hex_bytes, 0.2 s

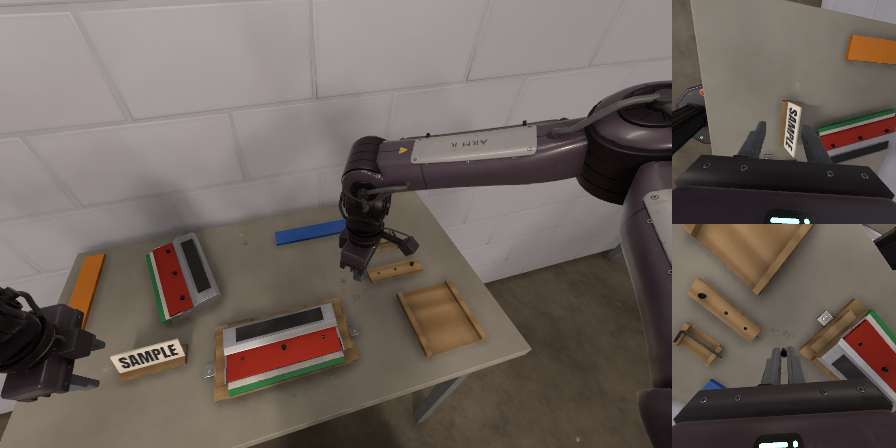R 53 534 371, 0 100 0, -45 0 -89, 8. L -397 504 171, -4 99 15, -28 -16 95, 50. Base. Camera 628, 0 72 70, 100 0 0

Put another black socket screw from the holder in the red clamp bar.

71998D80280A80F4D4FFF7FE7FC7FD8008008008B4800800800
